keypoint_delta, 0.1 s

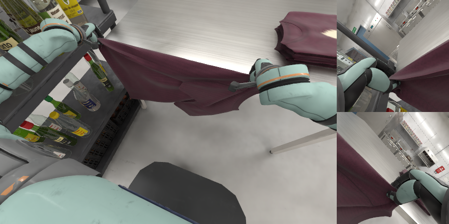R 241 371 297, 10 96 26, 36 -28 89, 0, tips 13 37 102, 17 49 105, 5 48 105. L -319 368 536, 2 93 36, -6 36 -93, 0, tips 16 -34 103, 19 -47 105, 8 -45 105. Base. Head 22 52. Camera 455, -7 89 45, 100 8 0

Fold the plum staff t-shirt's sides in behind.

R501515502499501496499501496t504526484i500478489m499489494 L500514503499502492499499501t502472484i497521489m497511494 B500500500
